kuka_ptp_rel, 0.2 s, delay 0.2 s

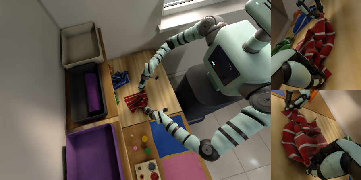R joints 28 34 -35 98 56 -70 27, 483 -139 43, 0 0 -100, 82 57 0, 0, tips 15 34 105, 18 49 105, 5 42 107. L joints 61 38 -83 84 67 -34 23, 488 53 18, 0 0 -100, -58 82 0, 0, tips 13 -37 104, 20 -40 105, 4 -37 105. Torso joints 299. Base. Camera 575 254 955, -4 -40 -92, -97 24 -7

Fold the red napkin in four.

L: PTP_REL {A1 -2.81, A2 -0.78, A3 3.55, A4 1.78, A5 -8.27, A6 -5.56, A7 12.65}
L: SET_thumb({thumb_x -0.8, thumb_y 17.7, thumb_z 4.7})
L: SET_index({index_x 1.5, index_y -14.2, index_z 3.5})
L: SET_middle({middle_x -1.3, middle_y -16.5, middle_z 3.1})
